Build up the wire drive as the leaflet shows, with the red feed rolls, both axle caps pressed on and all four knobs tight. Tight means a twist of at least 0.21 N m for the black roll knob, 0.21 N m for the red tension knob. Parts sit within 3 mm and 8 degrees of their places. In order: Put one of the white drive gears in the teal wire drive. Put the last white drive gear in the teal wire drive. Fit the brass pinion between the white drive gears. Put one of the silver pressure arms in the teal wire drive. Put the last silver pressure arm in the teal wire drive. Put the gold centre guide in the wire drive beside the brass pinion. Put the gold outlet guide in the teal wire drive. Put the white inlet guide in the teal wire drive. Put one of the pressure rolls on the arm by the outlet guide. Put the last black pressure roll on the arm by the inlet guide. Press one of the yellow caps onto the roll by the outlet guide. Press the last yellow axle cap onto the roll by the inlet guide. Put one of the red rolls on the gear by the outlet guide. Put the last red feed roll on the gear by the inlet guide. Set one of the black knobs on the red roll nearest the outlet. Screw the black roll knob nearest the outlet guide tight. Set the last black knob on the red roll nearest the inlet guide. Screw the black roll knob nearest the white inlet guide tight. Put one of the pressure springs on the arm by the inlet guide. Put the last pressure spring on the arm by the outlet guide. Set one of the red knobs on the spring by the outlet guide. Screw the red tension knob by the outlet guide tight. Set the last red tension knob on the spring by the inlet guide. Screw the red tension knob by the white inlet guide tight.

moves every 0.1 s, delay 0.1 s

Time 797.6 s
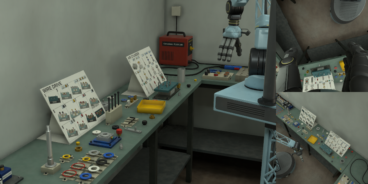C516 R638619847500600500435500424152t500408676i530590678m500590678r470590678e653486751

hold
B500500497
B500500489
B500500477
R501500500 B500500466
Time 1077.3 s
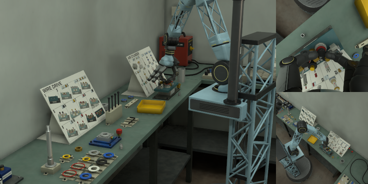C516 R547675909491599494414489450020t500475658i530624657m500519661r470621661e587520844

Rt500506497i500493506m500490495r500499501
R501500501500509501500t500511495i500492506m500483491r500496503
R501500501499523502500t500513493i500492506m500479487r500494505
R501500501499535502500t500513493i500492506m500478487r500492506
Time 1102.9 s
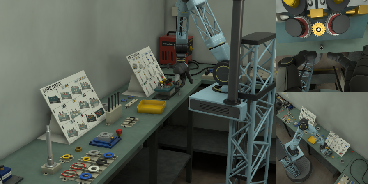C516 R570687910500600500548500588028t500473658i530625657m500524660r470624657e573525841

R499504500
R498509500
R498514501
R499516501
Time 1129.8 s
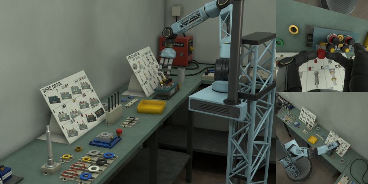C516 R550670941493597478472477407023t500474658i530605672m500520660r470603673e640550898

R500500500499503500500i500495503
R500500500499508500500i500495503
R500500500500516500500
R499500500500526500500i500498501
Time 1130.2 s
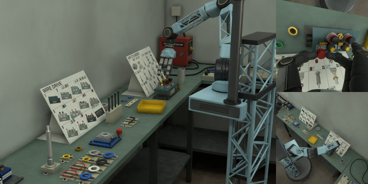C516 R550670941491597478460476412023t500474658i530599675m500520660r470600675e640549897

R499500500500536501500
R499500500500544501500
R499500501500548500500
R499500501500548500500
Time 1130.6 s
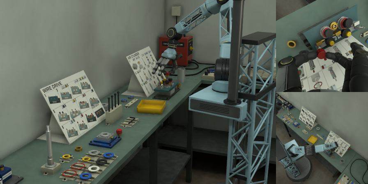C516 R549670941479597488415476453023t500474658i530598675m500520660r470600675e637539887

R499500501501546500500
R499500502501544500500
R499500502500542501500
R499500502500539501500
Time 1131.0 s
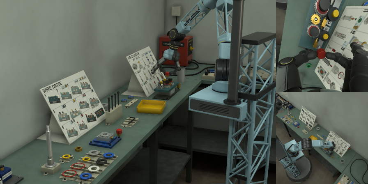C516 R549670942476597504404476517023t500473658i530598675m500520659r470600675e626529874

R500500502501536500500
R500500502501533500500
R500500503500531500500e476493484
R500500503500530500500
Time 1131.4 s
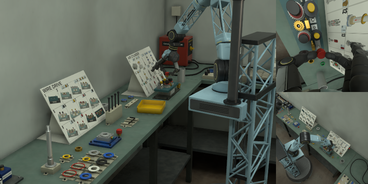C516 R549670942480597514423476558023t500473658i530598675m500519659r470600675e617524867

R500500502501529499500t500510495i500499500m500489496
R500500502501529499500
R501500503500529500500
R501500503500529500500i500498501m500490496
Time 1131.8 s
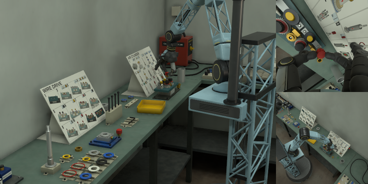C516 R550670942490597522461476589023t500473659i530597675m500519659r470600675e604522859

R500501502500530499500
R500501502500530499500
R501501502500532499500
R501501502501535499500e475505495
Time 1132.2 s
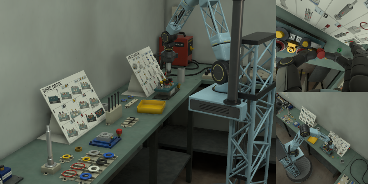C516 R550670942501597523507477597023t500472659i530595676m500518659r470600675e593523855

R501500502501537499500
R501500502500539499500
R501501502500541499500t500512494i500499500m500491497
R501501501500543499500
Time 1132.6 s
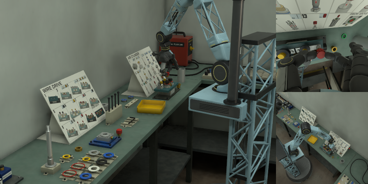C516 R550670942512597520554477581023t500472659i530595676m500518659r470600675e585525854

R501501501500546499500
R501501501499549499500
R502501501499552499500e478516511
R502501501499554499500
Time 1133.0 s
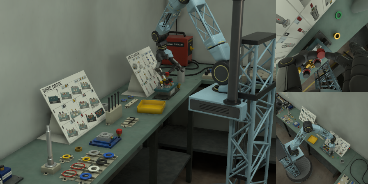C516 R550670942522597506594477525022t500473659i530594676m500519660r470600675e574530855

R502501501499555499500
R501501500499555499500t500510494m500492496
R501501500499549500500t500504498m500496499
R501501500499539500500t500499500m500499500
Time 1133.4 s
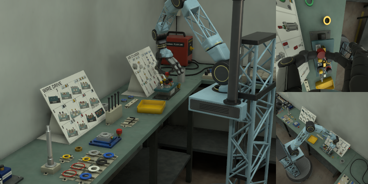C516 R550670941518597486577477441023t500473659i530594676m500519660r470600675e565537860

R501498501499514500500m500499500
R500495501499485499500t500498500m500500499e505496499
R499493501500464500500t500498500m500501499
R499492500500452500500t500497500i500502499m500503500r500502499
